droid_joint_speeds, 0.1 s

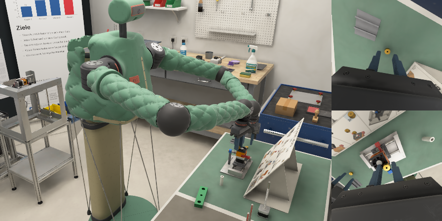R joints 89 22 -102 102 -94 78 95, 712 64 134, -1 0 -100, -24 -97 1, 27. L joints 58 54 -73 110 -111 87 153, 702 285 47, 0 0 -100, 99 16 0, 34. Torso joints 773. Base. Camera 1040 -1224 900, -46 79 -41, 86 51 1

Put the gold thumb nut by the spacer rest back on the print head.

[0.12, 0.00, -0.05, 0.03, 0.11, -0.04, -2.10, 0.76, 0.05, 0.02, 0.03, 0.04, 0.05, 0.06, 0.01, 0.70, -0.053, 0.000, 0.000, 0.00]
